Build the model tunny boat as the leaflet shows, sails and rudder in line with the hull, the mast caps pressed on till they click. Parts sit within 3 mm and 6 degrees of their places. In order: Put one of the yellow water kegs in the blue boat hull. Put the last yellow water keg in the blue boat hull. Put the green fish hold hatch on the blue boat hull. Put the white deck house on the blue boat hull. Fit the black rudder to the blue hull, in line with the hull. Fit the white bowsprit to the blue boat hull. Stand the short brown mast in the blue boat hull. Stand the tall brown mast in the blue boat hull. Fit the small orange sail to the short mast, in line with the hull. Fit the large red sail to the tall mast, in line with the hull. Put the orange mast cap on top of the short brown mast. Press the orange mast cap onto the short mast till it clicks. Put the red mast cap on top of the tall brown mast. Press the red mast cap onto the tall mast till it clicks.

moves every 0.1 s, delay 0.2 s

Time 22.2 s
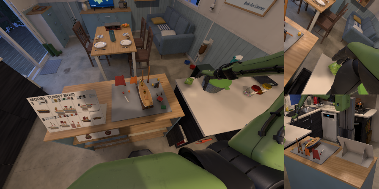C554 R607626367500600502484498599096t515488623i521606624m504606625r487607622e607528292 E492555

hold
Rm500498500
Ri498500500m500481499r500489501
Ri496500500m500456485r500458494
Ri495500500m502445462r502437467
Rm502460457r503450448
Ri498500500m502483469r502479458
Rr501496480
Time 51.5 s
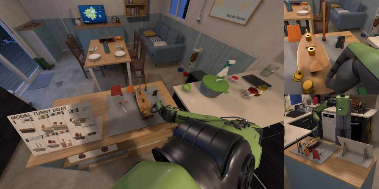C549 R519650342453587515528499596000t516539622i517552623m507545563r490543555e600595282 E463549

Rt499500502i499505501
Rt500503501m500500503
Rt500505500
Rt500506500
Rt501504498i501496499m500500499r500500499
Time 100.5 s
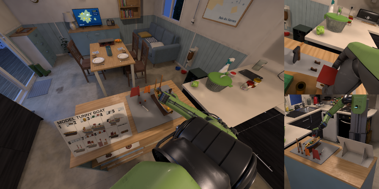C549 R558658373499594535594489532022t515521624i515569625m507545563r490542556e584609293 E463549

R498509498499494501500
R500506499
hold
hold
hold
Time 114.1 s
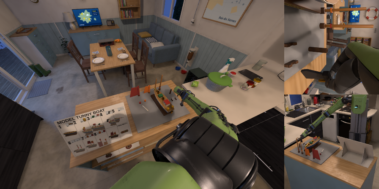C549 R593669407553561559426499567000t515536624i516558625m506545563r490542556e583603302 E463549

R501502472497481496500
R499502471496481497500
R497502470496481498500
R495501470495482499500
R493500469495482500500
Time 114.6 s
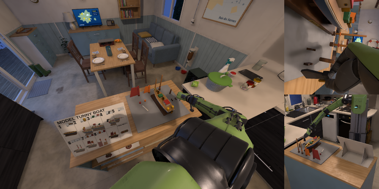C549 R593670393534561571408506539000t515536624i516558625m506545563r490542556e594595295 E463549

R493500469494482500500
R493499469494482500500
R493496470494482500500
R492495470493482501500
R492494469493482501500
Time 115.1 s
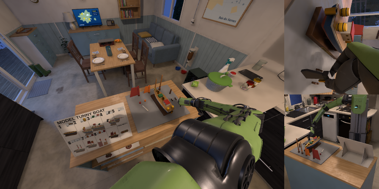C549 R589671378511568573401509506000t515536624i516558625m506545563r490542556e601586292 E463549

R491492472493482501500
R491489475493482501500
R490487477493482502500
R490487478493482502500
R487486480493482503500
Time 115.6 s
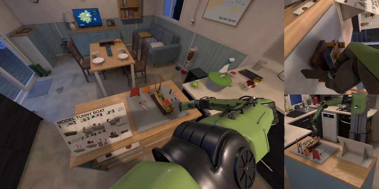C549 R584667364487576564404506473000t515536624i516558625m506545563r490542556e604575295 E463549

R484485482493483503500
R481483486493483503500
R478483490493484503500
R477485494494486502500
R479489496496489501500
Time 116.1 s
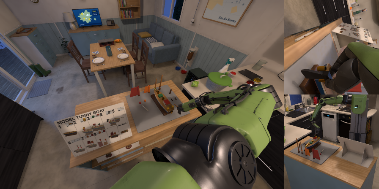C549 R576660354466581547417497445000t515536624i516558625m506545563r490542556e603565303 E463549

R483495497498493499500
R487502496500496498500
R492506497501499497500
R496508499502501497500t504518493i503482493r500501500
R499506500
